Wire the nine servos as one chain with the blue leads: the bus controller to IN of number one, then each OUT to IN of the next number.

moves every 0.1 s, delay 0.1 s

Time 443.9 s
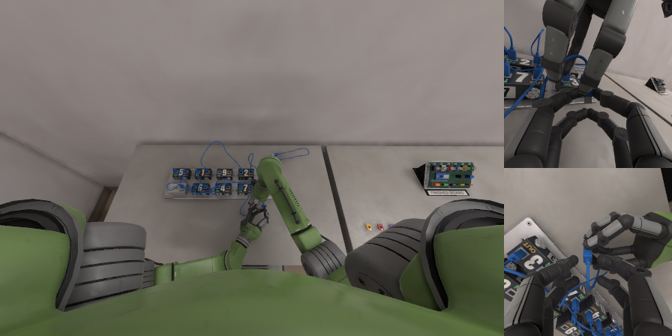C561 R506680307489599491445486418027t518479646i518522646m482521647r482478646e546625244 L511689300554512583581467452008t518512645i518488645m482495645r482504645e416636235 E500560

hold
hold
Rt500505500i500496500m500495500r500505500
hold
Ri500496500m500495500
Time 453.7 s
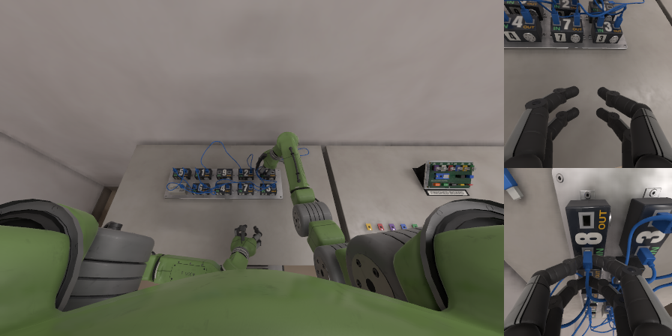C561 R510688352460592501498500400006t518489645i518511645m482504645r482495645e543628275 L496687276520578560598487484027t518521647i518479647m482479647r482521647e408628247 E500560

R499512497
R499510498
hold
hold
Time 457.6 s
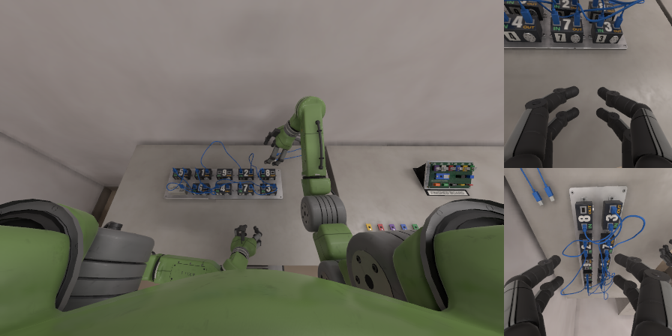C561 R518645349460592501498500400079t519452647i518548647m482548647r482452647e546612275 L496687275520578560598487484027t518521647i518479647m482479647r482521647e408628246 E500560

hold
hold
B504493500
B510484500
B513480500
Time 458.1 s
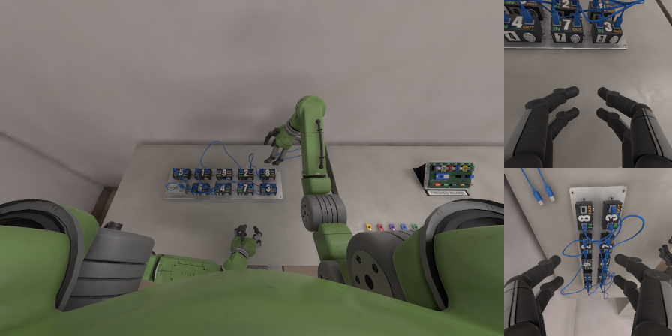C561 R518645349461592501498500400079t519452647i518548647m482548647r482452647e547612276 L496687276520578560598487484027t518521647i518479647m482479647r482521647e409628247 E500560

B510485500
hold
B500498500
B500499500
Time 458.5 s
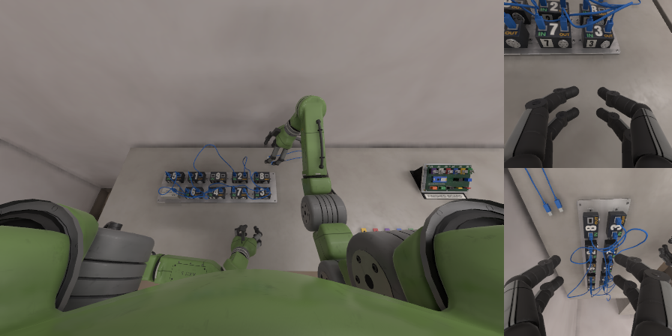C561 R517645348460591500498499400079t519452647i518548647m482548647r482452647e543612274 L494687274519578559598488484027t518521647i518479647m482479647r482521647e405628244 E500560

B501499500
B502498500
B502496500
B503495500
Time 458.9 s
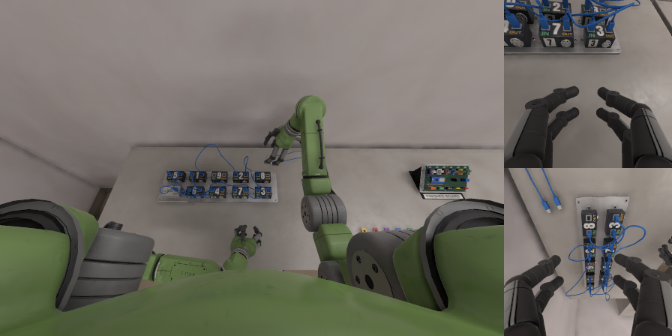C561 R519644349461592501498500400079t519452647i518548647m482548647r482452647e548612277 L496687276520577560598487484027t518521647i518479647m482479647r482521647e409628248 E500560

B504494500
B504494500
B504494500
B504493500
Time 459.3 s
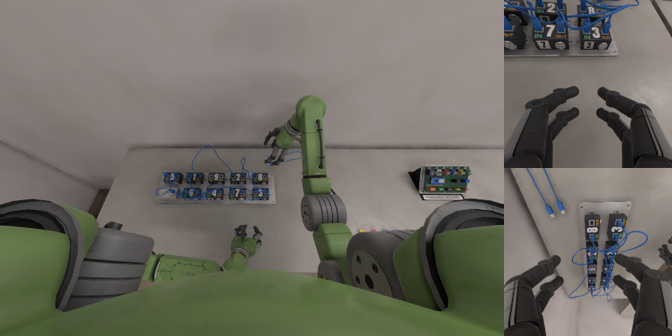C561 R518645349460592501498500400079t519452647i518548647m482548647r482452647e545612275 L495687275520578560598487484027t518521647i518479647m482479647r482521647e407628246 E500560

R499499499 B504492500
B505492500
B505492500
B505491500
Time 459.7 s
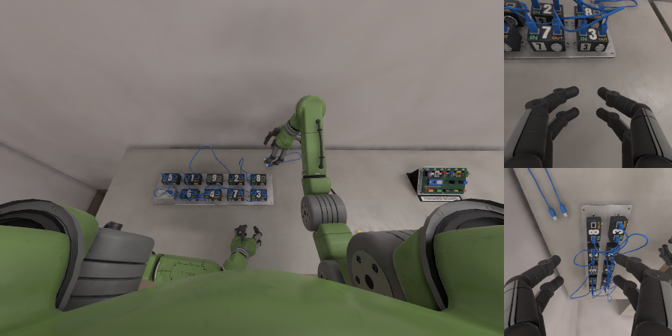C561 R518645349460592501498500400079t519452647i518548647m482548647r482452647e546612276 L496687275520578560598487484027t518521647i518479647m482479647r482521647e408628247 E500560

B505491500
B506491500
B506491500
B506491500
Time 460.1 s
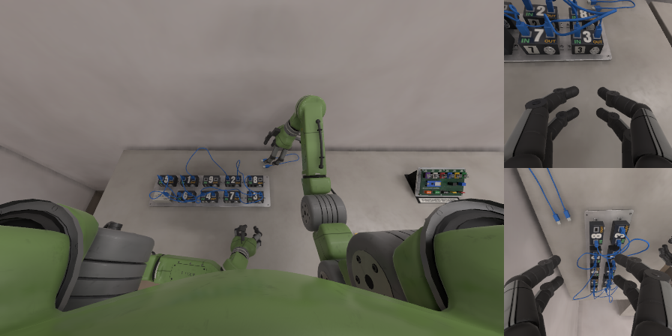C561 R518645349460592501498500400079t519452647i518548647m482548647r482452647e546612276 L495687275520578560598487484027t518521647i518479647m482479647r482521647e407628246 E500560

B506491500
B505491500
B505491500
B505491500
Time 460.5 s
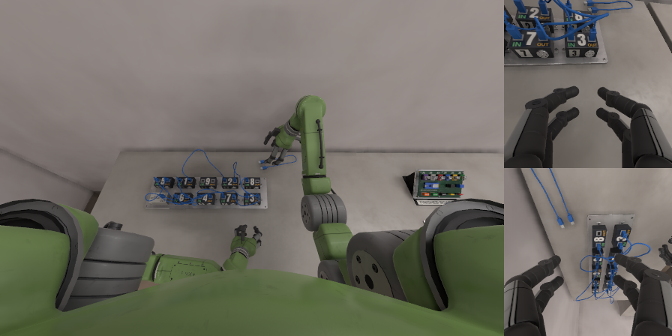C561 R518645349460592501498500400079t519452647i518548647m482548647r482452647e546612275 L496687275520578560598487484027t518521647i518479647m482479647r482521647e408628246 E500560

B505492500
B505492500
B505492500
B504493501
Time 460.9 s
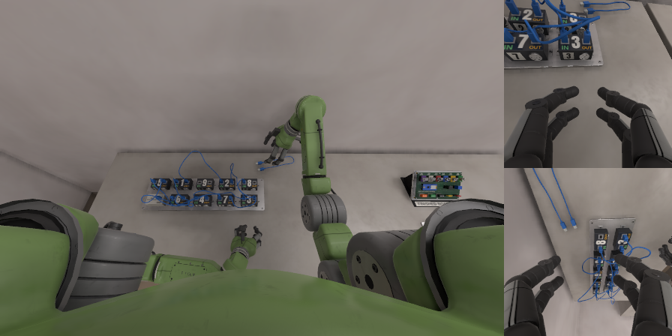C561 R518645349460592501498500400079t519452647i518548647m482548647r482452647e546612276 L495687275520578560598487484027t518521647i518479647m482479647r482521647e407628246 E500560

B504494500
B504494500
B503495500
B503496500
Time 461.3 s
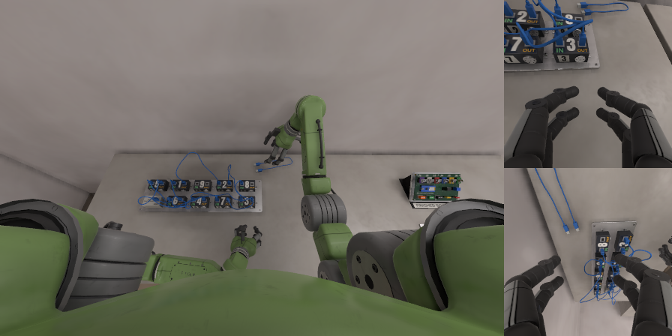C561 R518645349460592501498500400079t519452647i518548647m482548647r482452647e546612276 L496687275520578560598487484027t518521647i518479647m482479647r482521647e408628246 E500560

B502496500
B502497500
B501498500
hold
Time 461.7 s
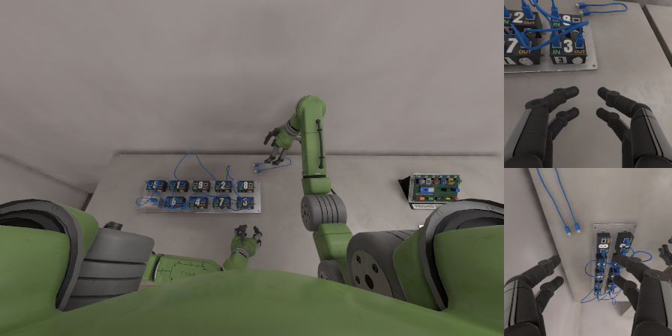C561 R518645349460592501498500400079t519452647i518548647m482548647r482452647e546612275 L496687275520578560598487484027t518521647i518479647m482479647r482521647e408628246 E500560

hold
hold
hold
hold
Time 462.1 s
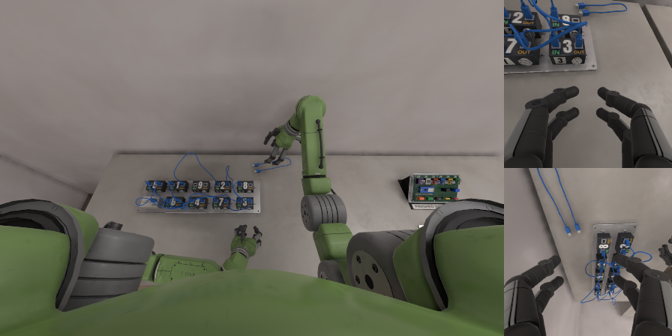C561 R518645349460592501498500400079t519452647i518548647m482548647r482452647e546612276 L496687275520578560598487484027t518521647i518479647m482479647r482521647e408628246 E500560

hold
hold
hold
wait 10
R503502501499503503500 L501497501499496498500
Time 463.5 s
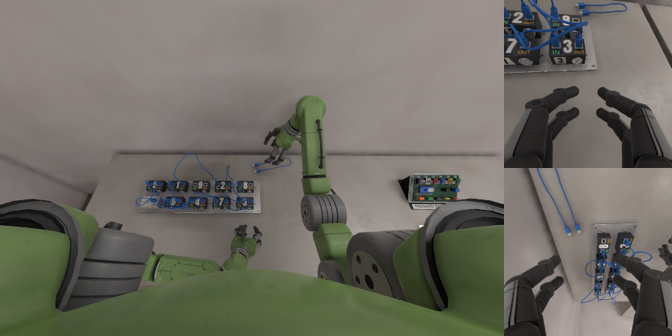C561 R518645349460592501498500400079t519452647i518548647m482548647r482452647e546612276 L496687275520578560598487484027t518521647i518479647m482479647r482521647e408628246 E500560

R506506504497507506500 L503493504497491495500
R511512508494513510500 L505487508495484492500
R515516512491517514500 L506483511494478490500
R516519513490518516500 L507481513494475489500
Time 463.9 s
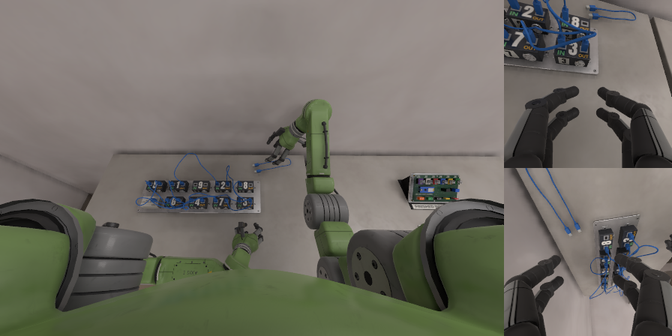C561 R521649352450587501484492402079t519452647i518548647m482548647r482452647e548613277 L497683278516579559598478503027t518521647i518479647m482479647r482521647e409629243 E500560

R517519513489518516500 L507481514494475488500
R517519512488517516500 L506481514494475488500
R516520512487516516500t500502500i500498500m500498500r500502500 L505480514494475488500
R516521512486516516500t500508500i500492500m500492500r500508500 L505481514495475489500
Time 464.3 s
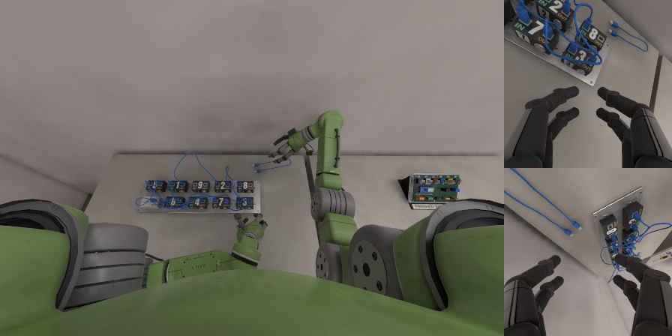C561 R527657358431572501465468412079t519452647i518548647m482548647r482452647e554615281 L499675284509583555584463541027t518521647i518479647m482479647r482521647e417631237 E500560

R516520512486515516500t500511500i500488500m500488500r500512500 L505481515496475489500
R515520511486513515500t500510500i500488500m500488500r500512500 L505482517496475489500
R514519510486511513500t500510500i500488500m500488500r500512500 L504483518495474489500
R509513506490507509500t500512500i500488500m500488500r500512500 L503484518496474490500
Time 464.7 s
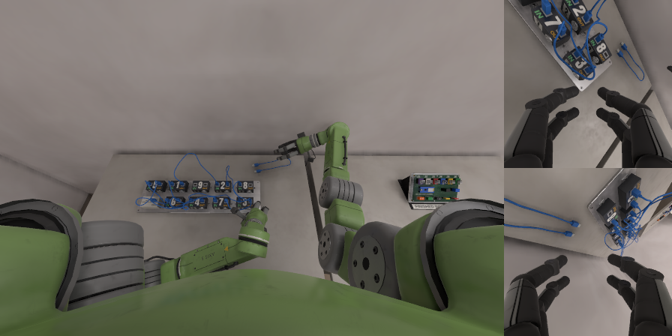C561 R534665363416554503460441430057t519463647i518536647m482536647r482464647e562614289 L501667291504586551555456571027t518521647i518479647m482479647r482521647e427632235 E500560

R505506503495504505500t500512500i500488500m500488500r500512500 L503485519497474490500
Rt500504499i500494499m500494499r500506499 L502489521497474490500
Rt500514496i500479494m500479494r500521494 L502493522497474489500
Rt500504500i500497500m500496500r500504500 L502497523497474490500
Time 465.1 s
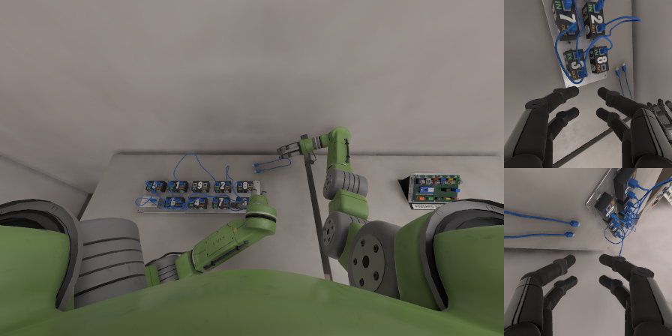C561 R536668365412548504461433437034t519474646i518524646m482524646r482476646e566612294 L502662300498589546516455588027t518521647i518479647m482479647r482521647e438632236 E500560

Rt500509498i500488497m500488497r500512497 L501500524498474490500
Rt500497502i500506503m500506503r500494503 L501503524498474490500
L501505523498474490500
Ri500507502m500507502r500493502 L500505523498474491500
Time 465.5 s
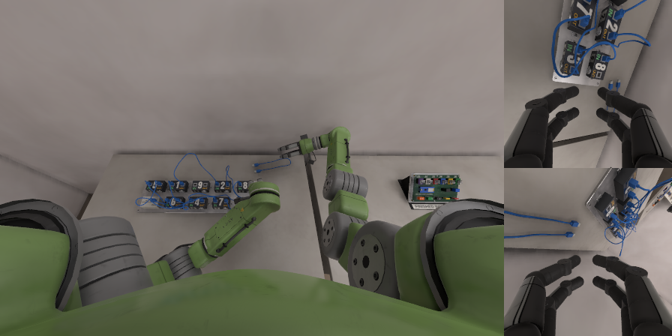C561 R536668365413548504460434436019t519481646i518516645m482516645r482484645e566613293 L503663311494591540474459588027t518521647i518479647m482479647r482521647e448631241 E500560

L499505522499474491500
L498505521499473491500
L498506521499474491500
L498506521499474491500
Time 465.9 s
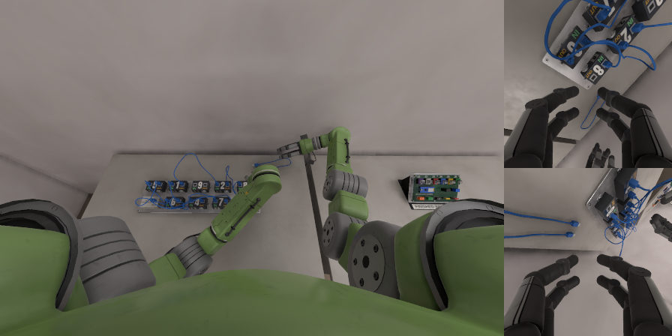C561 R536668365413549504460434436026t519479647i518521647m482521647r482479647e565613293 L503666321491593535436468570027t518521647i518479647m482479647r482521647e454630247 E500560

L497507521499473492500
L497507520499473492500
L498507520500473492500
L497506519500473492500
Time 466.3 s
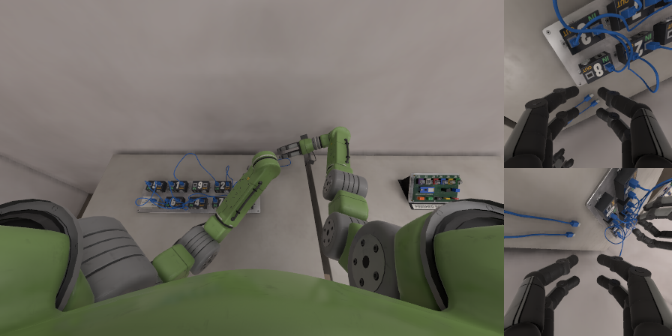C561 R535668365413549504460434436027t519479647i518521647m482522647r482478647e565613293 L502669330490595529410479539027t518521647i518479647m482479647r482521647e459628254 E500560

L496506519500473492500
L496507518500473492500
L496507518499474493500
L496507518499474493500
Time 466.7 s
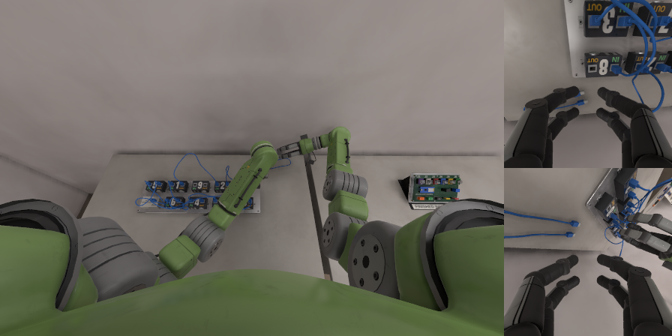C561 R536668365413549504460434436027t519479647i518521647m482522647r482478647e565613293 L501673339490597523401490499027t518521647i518479647m482479647r482521647e463626261 E500560

L496507517500473493500
L497508516500472494500
L497508516500472494500
L497507516500473494500
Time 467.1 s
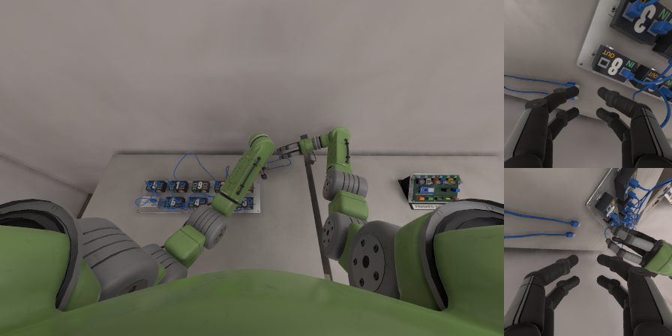C561 R536668365413549504460434436027t519479647i518521647m482522647r482478647e565613293 L500676347490598518409498459027t518521647i518479647m482479647r482521647e465624269 E500560

L496507516500473494500
L497508515500473494500
L497508514500473494500
L498507514500473494500
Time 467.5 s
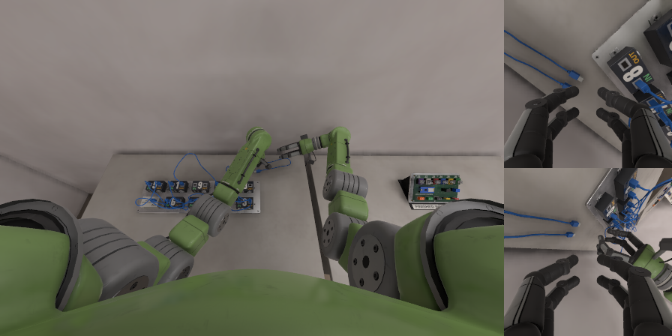C561 R535668364413549504460434436027t519479647i518521647m482522647r482478647e565613293 L499680354492599513433505426027t518521647i518479647m482479647r482521647e467621276 E500560

L498507514499473495500
L499507514499472495500
L499508513500472495500
L499509512500473495500
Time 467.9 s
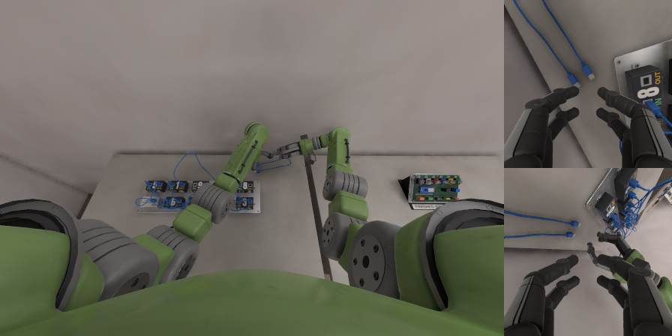C561 R536668364413549504460434436027t519479647i518521647m482522647r482478647e565613293 L499683359495599509465507406027t518521647i518479647m482479647r482521647e469617284 E500560

L499510512499473495500
L499511511499472495500
L500511509500474496500
L500507504500484497500
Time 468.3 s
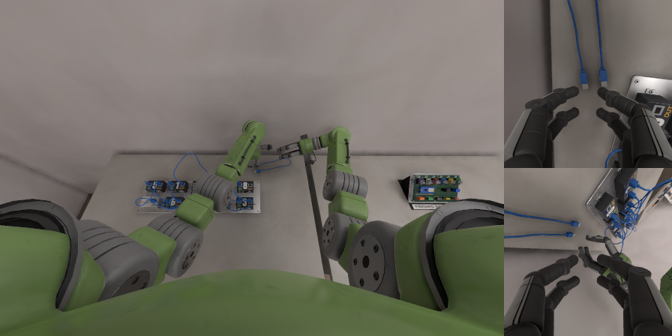C561 R535668364413549504460434436027t519479647i518521647m482522647r482478647e565613293 L499689365499600505512506401027t518521647i518479647m482479647r482521647e470613291 E500560

hold
hold
hold
L499499499
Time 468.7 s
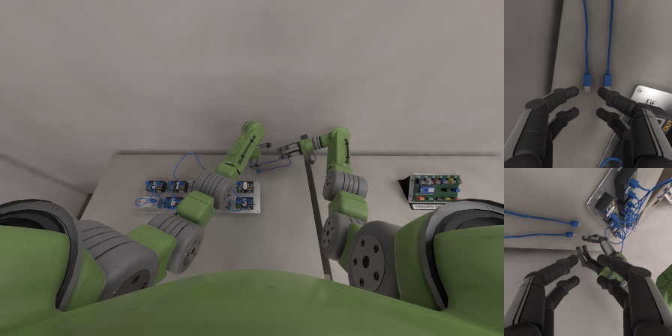C561 R535668364413549504460434436027t519479647i518521647m482522647r482478647e565613293 L499690366500600505522505402027t518521647i518479647m482479647r482521647e470613292 E500560

hold
R498499499
hold
hold
hold
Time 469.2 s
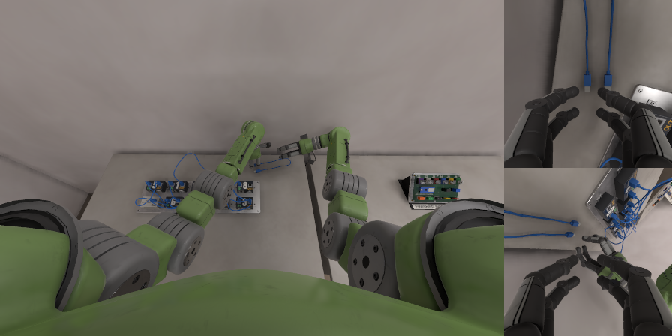C561 R535668364413549504460434436027t519479647i518521647m482522647r482478647e565613292 L499690366500600505521505402027t518521647i518479647m482479647r482521647e470613292 E500560

L499507499500498500500
R499499498 L498515500500497500500
L498513500
L499506500
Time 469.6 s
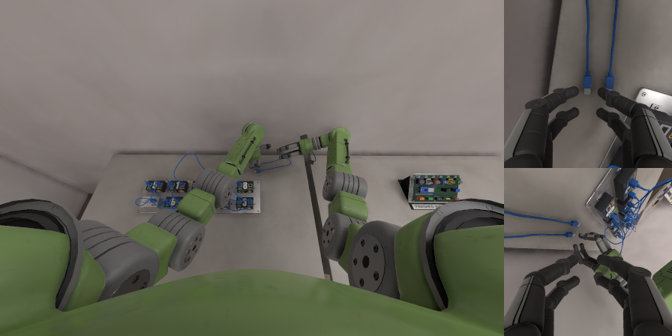C561 R535668364413549504460434436027t519479647i518521647m482522647r482478647e565613293 L499694367500600505524505403027t518521647i518479647m482479647r482521647e470613294 E500560

L499502499
L499500498
hold
hold
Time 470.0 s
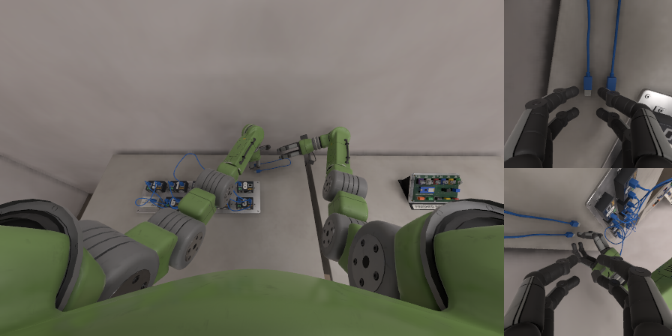C561 R535668364413549504460434436027t519479647i518521647m482522647r482478647e565613292 L499696367500600505524505403027t518521647i518479647m482479647r482521647e470613294 E500560

hold
hold
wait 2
L498498498
hold
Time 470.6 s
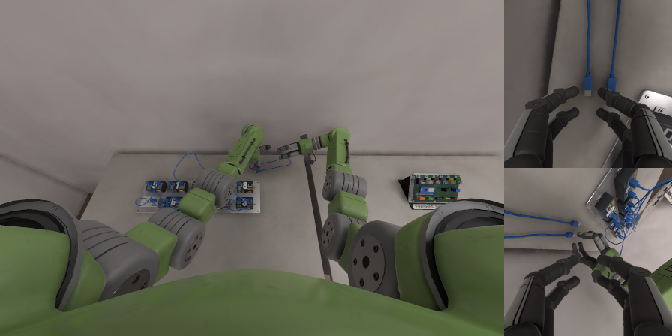C561 R535668364413548504460434436027t519479647i518521647m482522647r482478647e565613292 L499696367500600505524505403027t518521647i518479647m482479647r482521647e470613294 E500560

hold
hold
L498506499500499501500
L497512499499499503500
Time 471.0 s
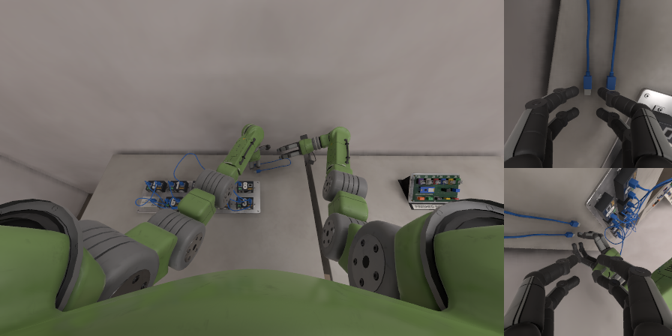C561 R535668364413548504460434436027t519479647i518521647m482522647r482478647e565613292 L499696367500600505524505403027t518521647i518479647m482479647r482521647e470613294 E500560

L498513499
L499512499
L499510499
L499506499
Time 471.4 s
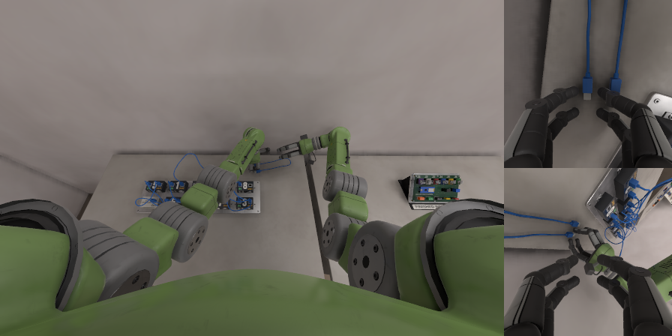C561 R535668364413549504460434436027t519479647i518521647m482522647r482478647e565613292 L498702366497600504524505403027t518521647i518479647m482479647r482521647e471612297 E500560

hold
hold
hold
Lt500495500i500506500m500505500r500495500
hold
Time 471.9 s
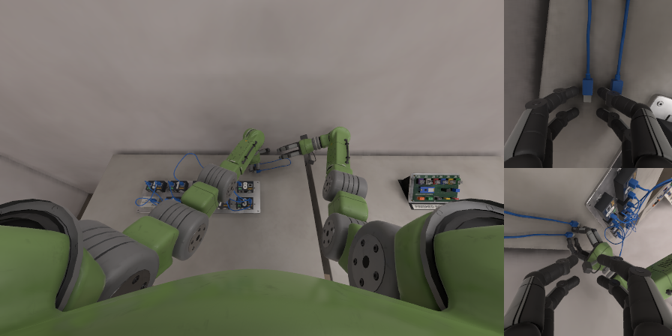C561 R535668364413548504460434436027t519479647i518521647m482522647r482478647e565613293 L499703367497600504525505403027t518521647i518479647m482479647r482521647e472612298 E500560

Lt500494500i500506500m500505500r500495500
Lt500494500i500506500m500505500r500495500
Lt500495500i500506500m500505500r500495500
Lt500494500i500506500m500505500r500495500
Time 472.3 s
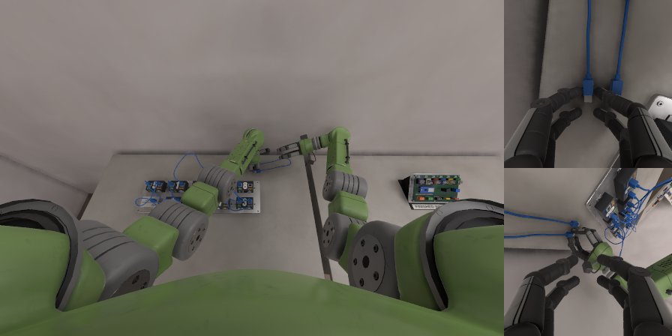C561 R535668364413548504460434436027t519479647i518521647m482522647r482478647e565613293 L498703367497600504524505403014t518515647i518485647m482484647r482516647e472612298 E500560

Lt500500499i500501499m500505500r500494500
Lm500505500r500495500
Lm500505500r500494500
Lm500505500r500494500
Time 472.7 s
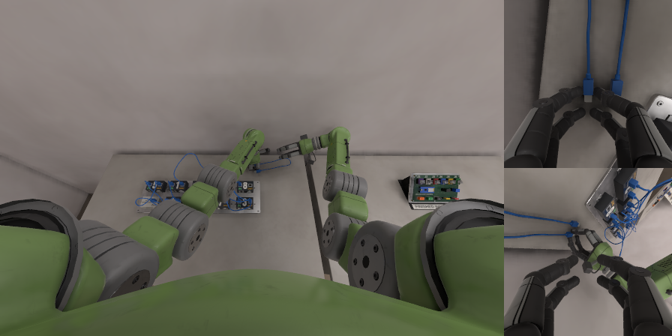C561 R535668364413548504460434436027t519479647i518521647m482522647r482478647e565613293 L498703367497600504524505403013t518514647i518485647m482490647r482510647e472612298 E500560

Lt500495499i500509497m500507497r500493497
Lt500483492i500525487m500523486r500477486
Lt500473485i500539476m500536474r500464473
Lt500469481i500541471m500539469r500461469
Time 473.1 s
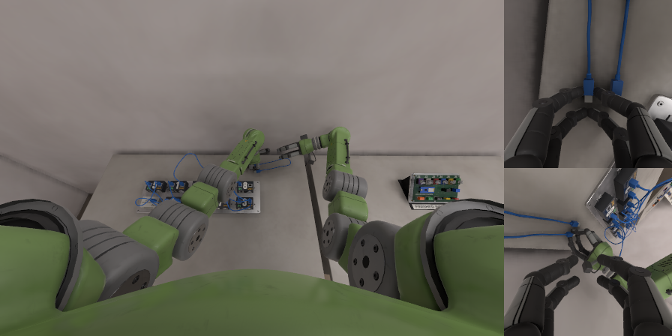C561 R535668364413548504460434436027t519479647i518521647m482522647r482478647e565613292 L498703367497600504524505403010t518514646i518488646m482494646r482505646e472612297 E500560

Li500541472m500538470
Lm500538471
Lt500471483
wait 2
L499488499501500499500e496508493
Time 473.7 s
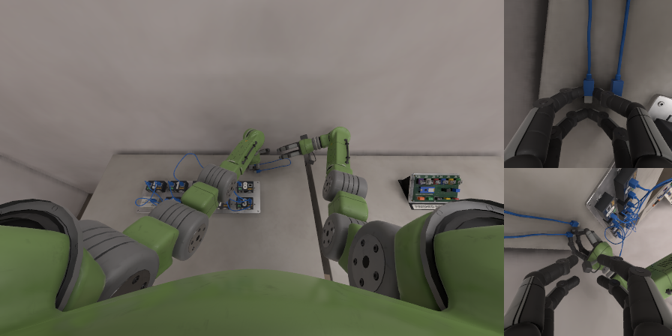C561 R535668364413548504460434436027t519479647i518521647m482522647r482478647e565613292 L498703367497600504524505403008t518512645i518488646m482495645r482504645e472612297 E500560

L498478498503500498500
L498477496507500494500
L498480493511500489500
L499483489512501487500
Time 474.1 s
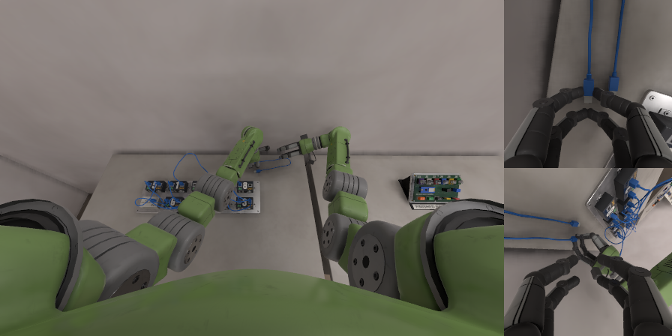C561 R535668364413548504461434436027t519479647i518521647m482522647r482478647e565613292 L498696366501599510525509404008t518512645i518488646m482495645r482504645e468617290 E500560

R497499498499501500500 L500484486513501487500
R491502499498504501500 L502487484513501487500
R484505499498506504500 L502490482513501487500
R477508498497509506500 L502491481514500487500
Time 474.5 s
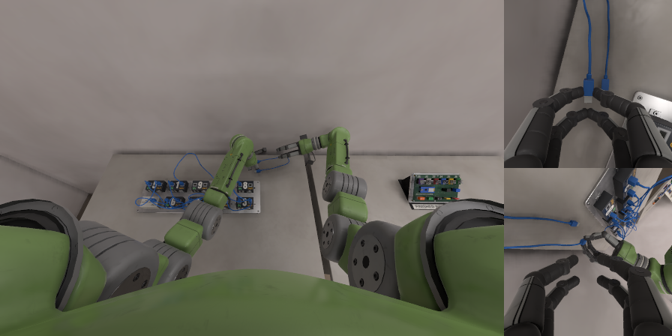C561 R534668364412548505459432439027t519479647i518522647m482522647r482478647e565614292 L500689362520594528526522406008t518512645i518488646m482495645r482504645e459627272 E500560

R471510497496511508500 L503492481513500488500
R469510497495511509500 L503493484511501490500
R470510498495511509500 L502495489508501492500
R476509499496509508500 L501498494504500495500
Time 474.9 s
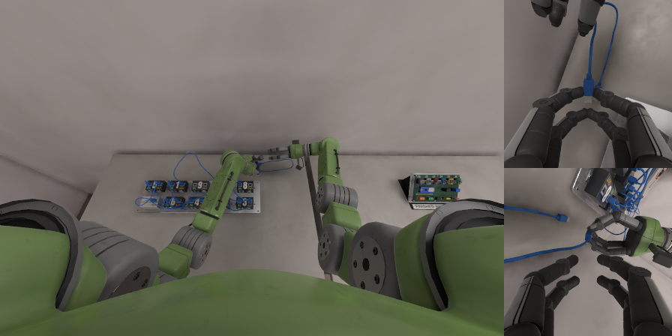C561 R522672365409539515459424449027t519479647i518522647m482522647r482478647e560620286 L501685355535583544530534411008t518512645i518488646m482495645r482504645e453632255 E500560

R483507499497506506500 L500499498
R492504499
R497500499500501501500
hold
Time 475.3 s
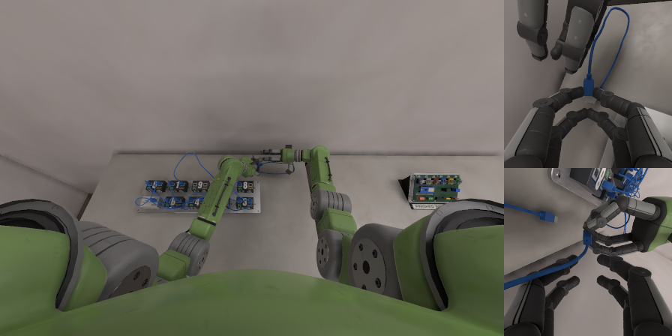C561 R515675365408532522462419456027t519479647i518522647m482522647r482478647e557623282 L502685354539579547532536412008t518512645i518488646m482495645r482504645e452633252 E500560

hold
hold
hold
hold
